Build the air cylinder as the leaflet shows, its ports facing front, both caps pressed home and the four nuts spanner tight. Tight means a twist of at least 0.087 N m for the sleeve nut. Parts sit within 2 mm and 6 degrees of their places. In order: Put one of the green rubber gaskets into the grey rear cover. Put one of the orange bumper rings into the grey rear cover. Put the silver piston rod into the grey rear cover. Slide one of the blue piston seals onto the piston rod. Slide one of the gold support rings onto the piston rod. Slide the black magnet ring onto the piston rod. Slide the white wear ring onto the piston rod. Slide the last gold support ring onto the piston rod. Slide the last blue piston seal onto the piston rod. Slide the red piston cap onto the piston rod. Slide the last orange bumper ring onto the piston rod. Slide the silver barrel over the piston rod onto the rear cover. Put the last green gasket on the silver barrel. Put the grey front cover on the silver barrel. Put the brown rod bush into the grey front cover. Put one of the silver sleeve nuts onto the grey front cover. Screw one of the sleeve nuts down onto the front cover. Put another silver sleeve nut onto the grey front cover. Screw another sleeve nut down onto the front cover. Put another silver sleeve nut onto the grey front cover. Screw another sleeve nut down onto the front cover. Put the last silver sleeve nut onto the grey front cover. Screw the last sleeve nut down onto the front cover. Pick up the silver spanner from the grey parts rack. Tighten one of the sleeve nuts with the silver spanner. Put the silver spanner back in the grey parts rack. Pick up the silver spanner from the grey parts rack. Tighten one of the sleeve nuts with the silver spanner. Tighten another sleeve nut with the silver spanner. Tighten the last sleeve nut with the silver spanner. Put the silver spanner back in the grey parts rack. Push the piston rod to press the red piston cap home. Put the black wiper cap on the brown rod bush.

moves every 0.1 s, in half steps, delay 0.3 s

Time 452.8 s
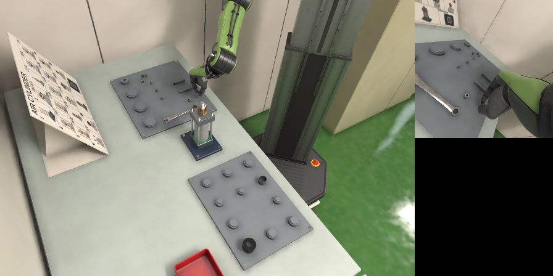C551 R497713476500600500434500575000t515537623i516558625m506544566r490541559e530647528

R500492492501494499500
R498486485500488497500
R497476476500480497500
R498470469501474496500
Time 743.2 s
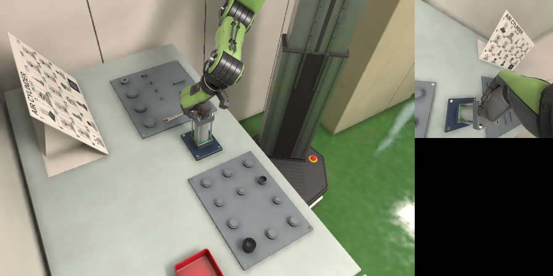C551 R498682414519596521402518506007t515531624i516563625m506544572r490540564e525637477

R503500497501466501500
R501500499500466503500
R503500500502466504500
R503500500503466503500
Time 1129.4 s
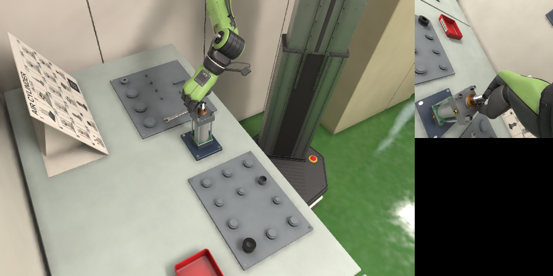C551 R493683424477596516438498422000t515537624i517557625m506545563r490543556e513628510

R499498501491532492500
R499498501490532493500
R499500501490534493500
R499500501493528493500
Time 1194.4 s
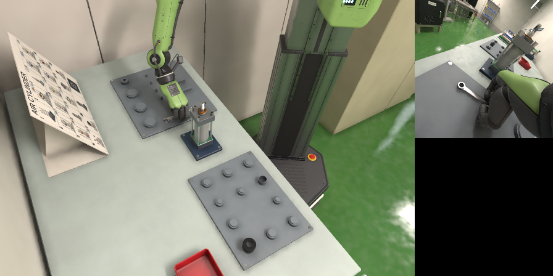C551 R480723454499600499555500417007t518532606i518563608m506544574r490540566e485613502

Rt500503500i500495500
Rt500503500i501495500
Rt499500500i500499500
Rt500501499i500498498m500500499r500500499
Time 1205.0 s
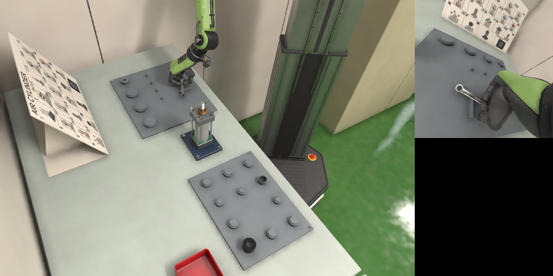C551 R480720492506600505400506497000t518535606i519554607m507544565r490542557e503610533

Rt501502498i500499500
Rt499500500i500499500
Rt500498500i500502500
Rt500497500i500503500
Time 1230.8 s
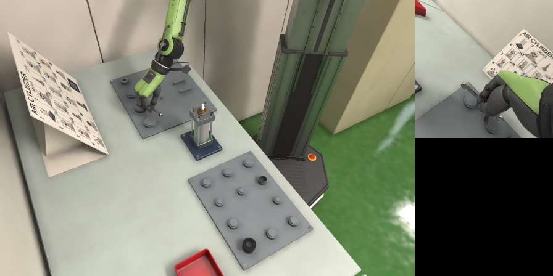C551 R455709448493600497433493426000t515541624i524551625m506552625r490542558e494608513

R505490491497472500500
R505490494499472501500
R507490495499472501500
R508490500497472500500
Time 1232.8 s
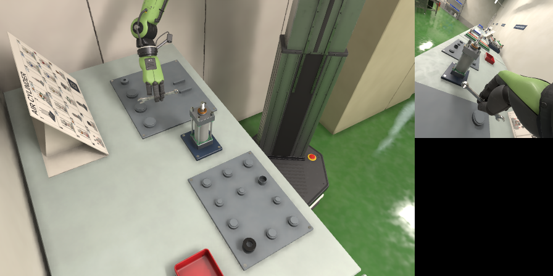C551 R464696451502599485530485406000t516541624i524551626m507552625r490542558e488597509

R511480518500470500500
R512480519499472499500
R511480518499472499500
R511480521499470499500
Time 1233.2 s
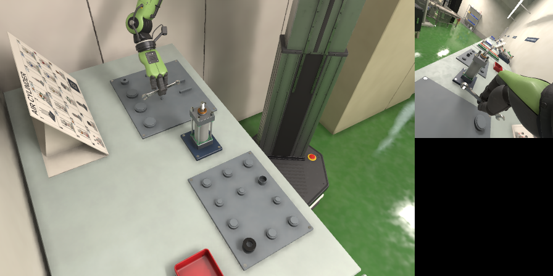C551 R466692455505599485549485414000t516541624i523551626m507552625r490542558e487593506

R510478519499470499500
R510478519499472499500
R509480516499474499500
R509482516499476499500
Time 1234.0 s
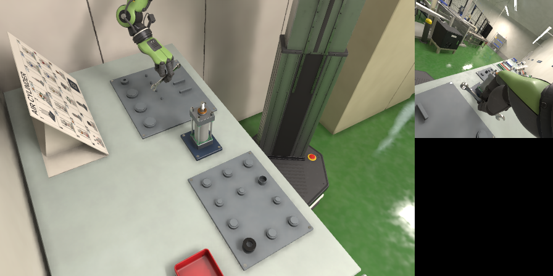C551 R470684462512598485578482440000t516541624i523551626m507552625r490542558e485587501

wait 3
R501502499
R501512499e499512499
R500526500e499528499
R500542500e500540500
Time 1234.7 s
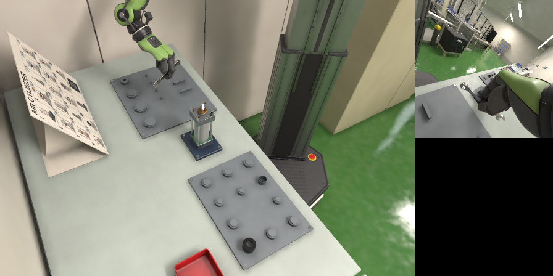C551 R470683463513598486580481443000t516541624i523551626m507552625r490542558e484587500

R500554500e500546500
R500560500e500548503
R500554500e501546501
R499548499e500546500
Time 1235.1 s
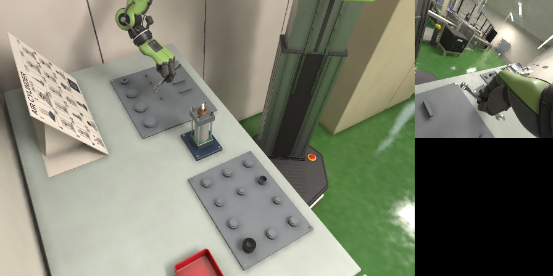C551 R470690463513598486580481443000t516541624i523551626m507552625r490542558e485594500

R497546497e499544499
R497550497e500546500
R499550499e500546500
R499550501e500546500
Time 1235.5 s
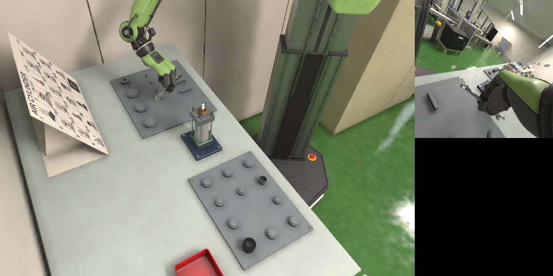C551 R471701464512598485580482443000t516541624i523551626m507552625r490542558e485604500

R497546500e499544499
R499536499e498544496
R499522499e498528496
hold
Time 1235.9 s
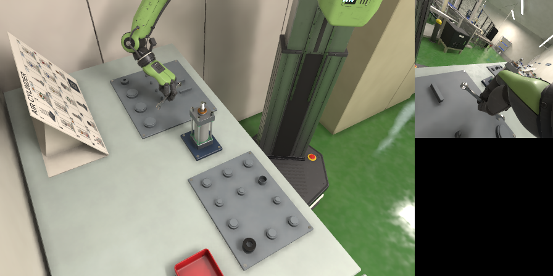C551 R471711464512598485580482443000t516541624i523551626m507552625r490542558e485614500

hold
hold
hold
hold
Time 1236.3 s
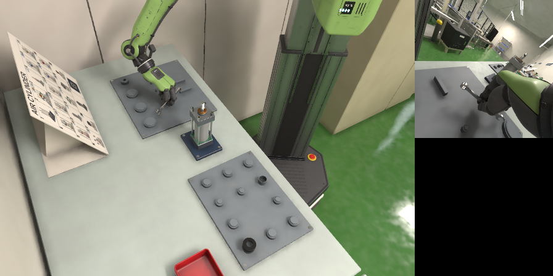C551 R470715463513598486580481443000t516541624i523551626m507552625r490542558e484618500

R500504500
R501512499e500512500
R501518499e499518499
R500516500e499516499
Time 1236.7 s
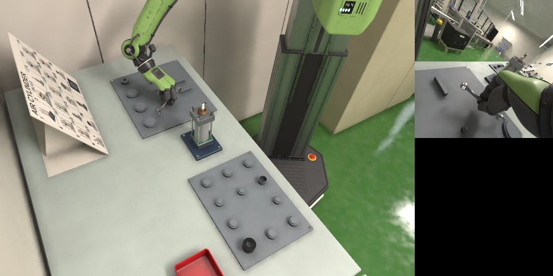C551 R470715463513598486580481443000t516541624i523551626m507552625r490542558e484618500

hold
hold
Rt500508497
hold
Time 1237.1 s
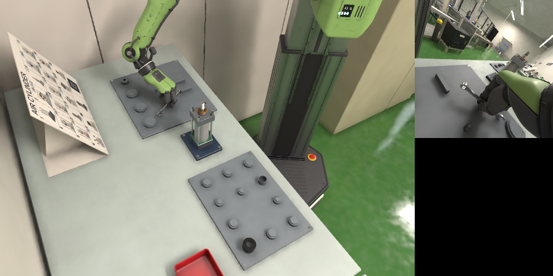C551 R470718463513598486580481443000t516541624i523551626m507552625r490542558e484621500

hold
Rt500504499i500498499m500499500
Rt501500500i500499500m500499500
Rt500498500i500502500m500501500
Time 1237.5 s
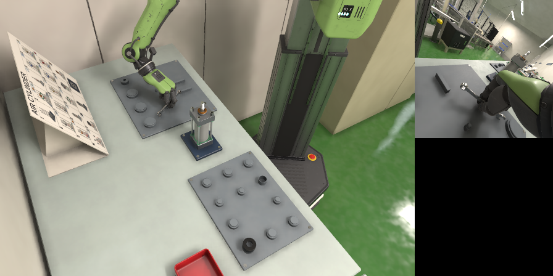C551 R470718463513598486580481443000t515541624i523551626m507552625r490542558e484621500

Rt500497500i500503500m500503499
Rt500497500i500504500m500504499
Ri500503500m500503500
hold
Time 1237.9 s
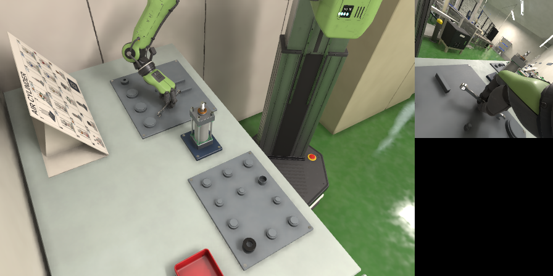C551 R470718463513598486580481443000t515539624i523551626m507553626r490542558e484621500

Ri499501500
Rt500499500i500504500m500502500r500499504
Rr500499505
Rr500499506
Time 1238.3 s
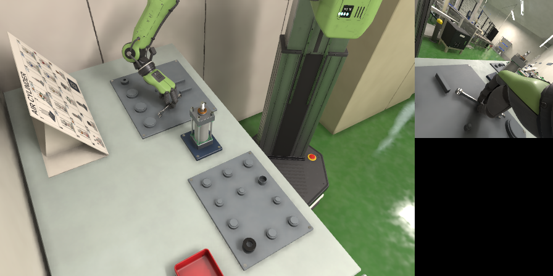C551 R470718463513598486580481443004t515536625i523555626m507556625r490542558e484621500

Rm499500500r500499504
Rr500499503
Ri501499500r500500502
hold
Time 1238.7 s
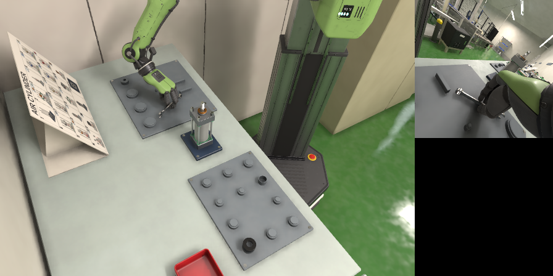C551 R470718463513598486580481443008t515535625i523559626m507558625r490541563e484621500

hold
R499498501t500498500i500502500m500502500
R496498502501502501500t500496500i500504500m500504500
R493498505t500497500
R493498505t500497500i500503500m500503500
R493498505499500501500t500498500
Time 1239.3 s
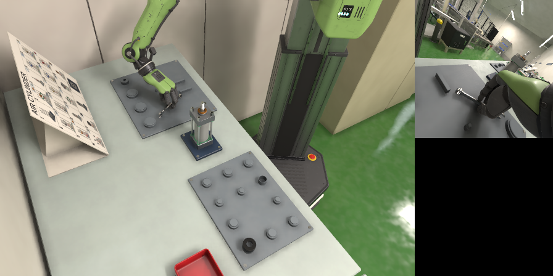C551 R470718463513598486580481443008t515535625i524558626m506558625r490540566e484621500

R493498505t500497500i500502500m500502500
R493498505499500501500t500498500
R493498505i500502500m500502500
hold
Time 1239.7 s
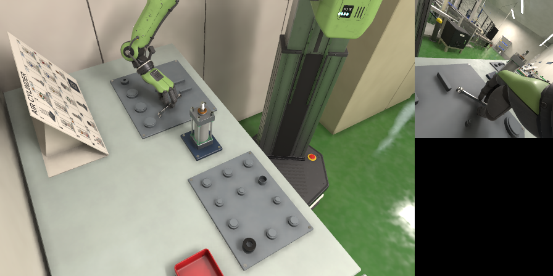C551 R468717464512598486580482443017t515531624i524563626m506563625r490540566e485621500

R497500503501500501500
hold
hold
hold
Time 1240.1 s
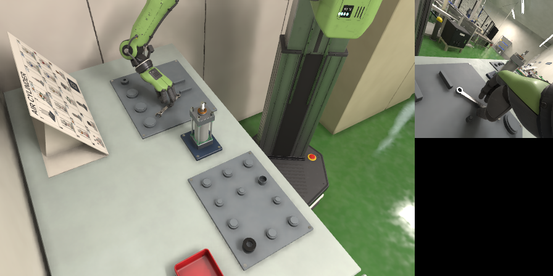C551 R467717465511598485580482443020t515529624i524565626m506565625r490540566e485621501

R500496500
R500488500e500490500
R501476499e501476501
R503464500e500464503
R503454500e500458500
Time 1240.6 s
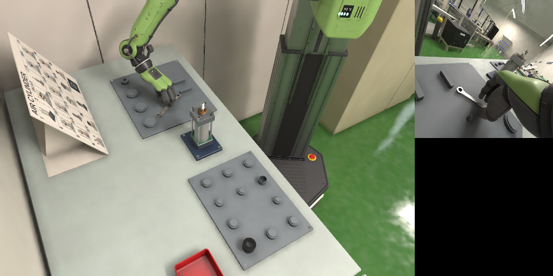C551 R467716466511598486580483443020t515529624i524565626m506565625r490540566e485621500

R501444501e500454500
R503442500e500452497
R503446500e500454500
R503450500e500454500
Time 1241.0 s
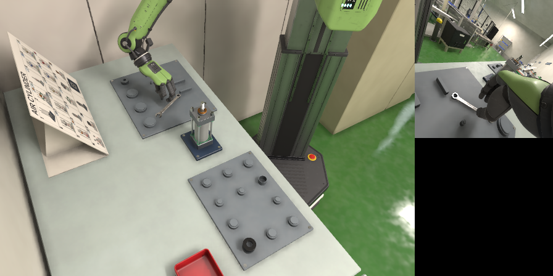C551 R467707465511598486580482443020t515529624i524565626m506565625r490540566e485612500

R503450500e500456500
R504450501e500456500
R504448501e500454500
R501450501e500454500
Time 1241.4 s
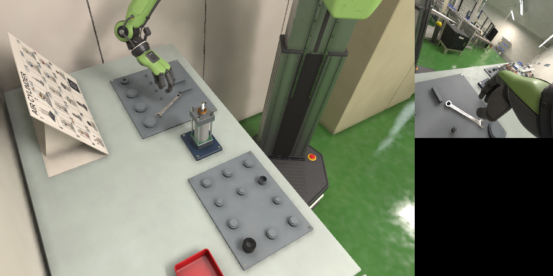C551 R467697465512598486580482443020t515529624i524565626m506565625r490540566e484602500

R501450501e500456500
R503452500e501456501
R504452501e500456500
R504450501e500454500
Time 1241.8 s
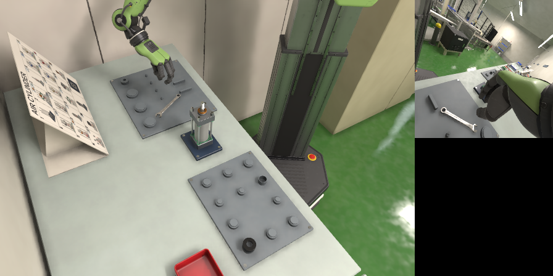C551 R467687465512598486580482443020t515529624i524565626m506565625r490540566e484592500

R503452500e500456500
R503458500e500456503
R503470500e502464504
R501484501e500482503
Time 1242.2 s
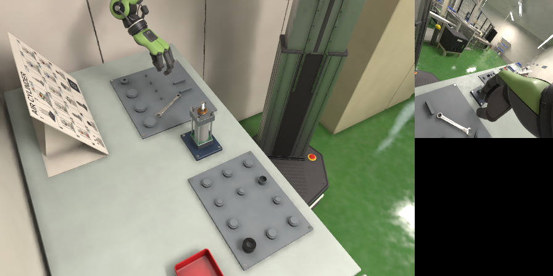C551 R467677465512598486580482443020t515529624i524565626m506565625r490540566e485582500

hold
hold
hold
hold
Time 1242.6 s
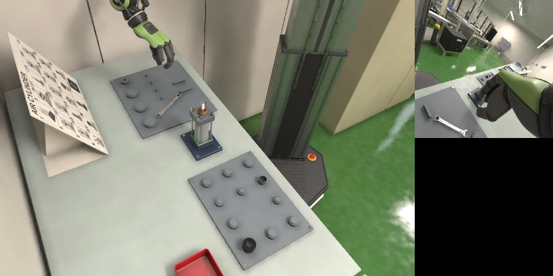C551 R467673466511598486580483443020t515529624i524565626m506565625r490540566e485577501

hold
B500500496
B500500486
B500500477
B500500479
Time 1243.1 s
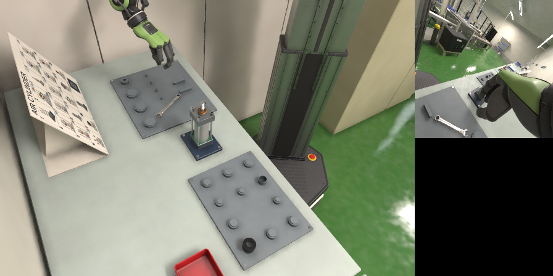C551 R467673466511598486580483442020t515529624i524565626m506565625r490540566e485577501

hold
hold
R501498496
hold
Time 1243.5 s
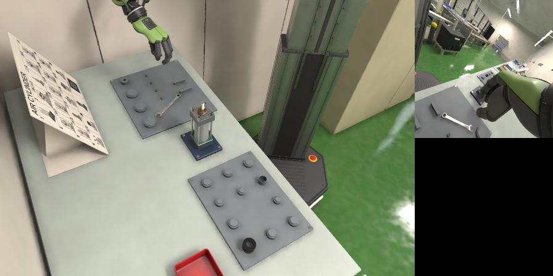C551 R465673473510598485577483438020t515529624i524565626m506565625r490540566e485577507

hold
hold
hold
Rt500497501i499504501m500498499
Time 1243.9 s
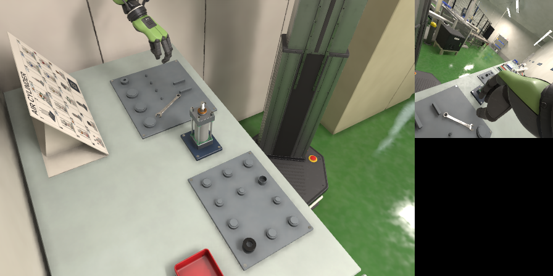C551 R465673473510598485577483439020t515529624i524565626m506565625r490540566e485577507

Rt500486502i498516502m499487489
Rt500472501i498530501m499481472
Rt500465498i495532498m500483460
Rt500472497i494524496m501494467
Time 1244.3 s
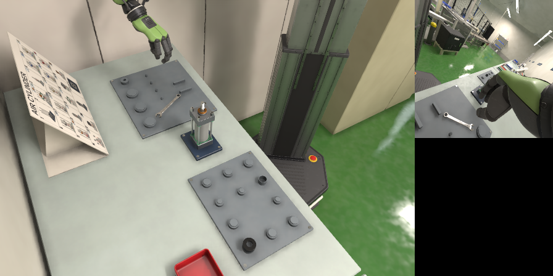C551 R465673473510598485577483439023t515527625i524568626m506563624r490540566e485577507

Ri494511497m501498483
Rm501498493
Rm500499495
Rt500501500i499500500
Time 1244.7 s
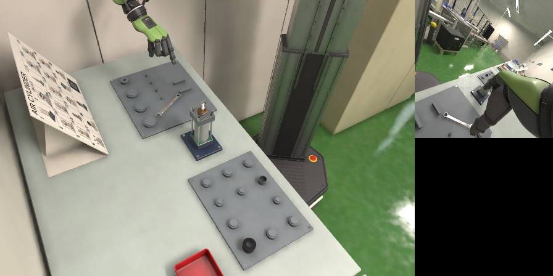C551 R465673473510598485577483439068t515490624i518604625m506544581r490540566e485577507

R499504499501504501500m500501498
R496508496501508501500t500502501i500498501
R493514493502514504500
R488520492503520505500t500502501i500498501
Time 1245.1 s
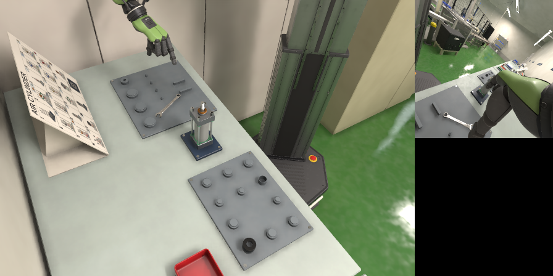C551 R465673473510598485577483438071t515489623i515605624m506543575r490540566e485577507

R487524491503524505500
R485526489503526505500t500502501i500498501
R487526488503528505500t500506501i500497501m500500499r500500499
R485526489503528505500t500502500i500499500m500500499r499500500
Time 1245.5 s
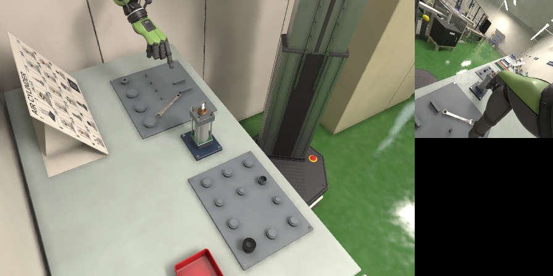C551 R463676472505599487570487430068t515490624i515603625m506543574r490540566e485579509

R485524489503528505500t500503501i500497501r500500499
R487524491503528505500t500499500i500501500m500500501r500500501
R485524489503528505500t500503501i500501500m500500501r501500500
R485522489502528504500t500499499i500503499r500500501
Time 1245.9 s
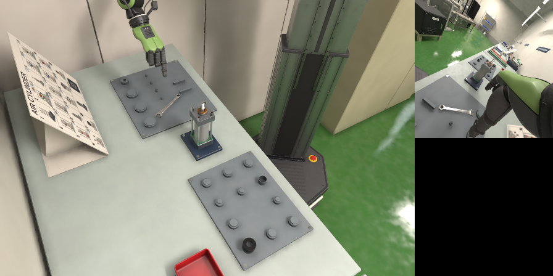C551 R460681469499599488555491417061t515495625i515599626m506543574r490540566e487582512

R487520491502528504500t500499500i500501500
R487520491500528503500t500503501i500496501m500500498r500500498
R487520491500528503500t500502500i500496500m500500499r500500499
R487520491500528503500t500503500
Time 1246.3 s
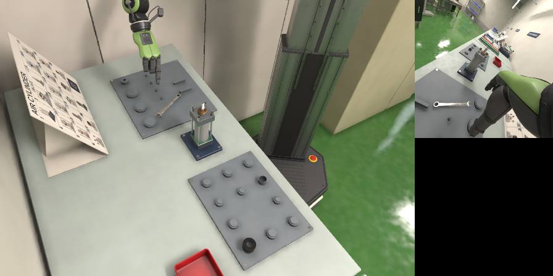C551 R457686467494599491537494407061t515495625i515600626m506543575r490540566e488585515

R488520492501528501500t500496499i500506499m500500501r500500501
R488518492501530501500t500501499i500504498
R488518492501528501500i500504498
R490518493499528501500i500502499
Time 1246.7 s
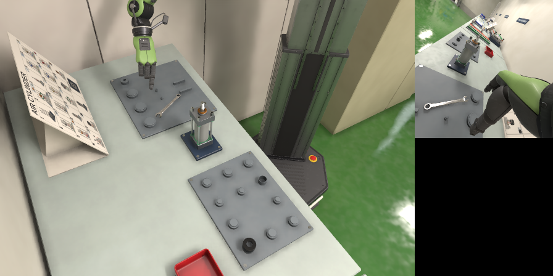C551 R454690466491599493517495402055t515498625i515593627m506543573r490540565e490588517

R490518493499528501500t500503500
R490516493500528500500t500503500i500501498
R490514493500528500500t500502500i500504499
R491516495500528500500t500505501i500501500m500500498r500500498
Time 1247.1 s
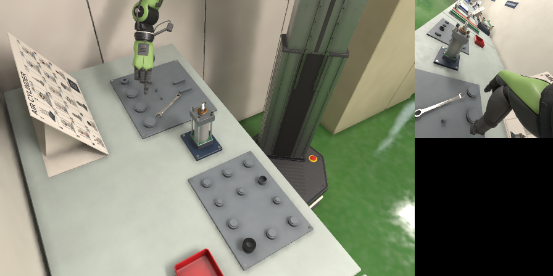C551 R451694465489599496496495400055t515499624i515594627m506543574r490540566e491592518

R493516496497528500500t500502500i500499499m500500501r500500501
R493516496497528500500t500502499i500495499m500500501r500500501
R493516496499530499500m500500501r500500501
R494514497500530500500t500506500i500497501m500500498r500500498
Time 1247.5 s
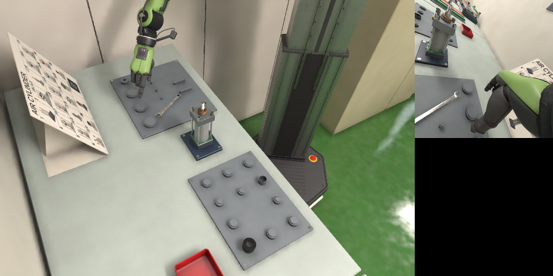C551 R450697464489599498476495403052t515503625i515596626m506544573r490540565e493596520

R496514496499528499500t500501497i500496497m500500499r500499500
R496514496497528500500t500502500i500496500r499500500
R494512497497528500500t500496500i500501499m500500501r500500501
R497512497499528499500t500500496i500497493
